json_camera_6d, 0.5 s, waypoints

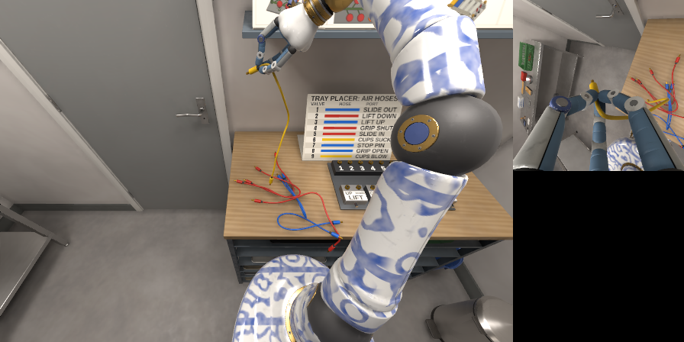R 17 -269 519, -63 32 71, 70 61 36, 3, tips 0 -9 147, 7 4 146, -8 7 148. Base. Head 0 50. Camera 734, 0 -64 -77
{"arm": {"position": [0.017, -0.269, 0.519], "rotation": [0.317, -0.727, 0.609, 0.705, 0.610, 0.361], "gripper": 0.003, "thumb": [0.000, -0.009, 0.147], "index": [0.007, 0.004, 0.146], "middle": [-0.008, 0.007, 0.148]}, "base": [0.000, 0.000, 0.000], "head": [0.000, 0.873]}

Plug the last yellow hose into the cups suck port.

{"arm": {"position": [0.017, -0.269, 0.519], "rotation": [0.317, -0.727, 0.609, 0.705, 0.610, 0.361], "gripper": 0.000, "thumb": [0.000, -0.004, 0.145], "index": [0.007, 0.004, 0.146], "middle": [-0.003, -0.003, 0.143]}, "base": [0.000, 0.000, 0.000], "head": [0.000, 0.873]}
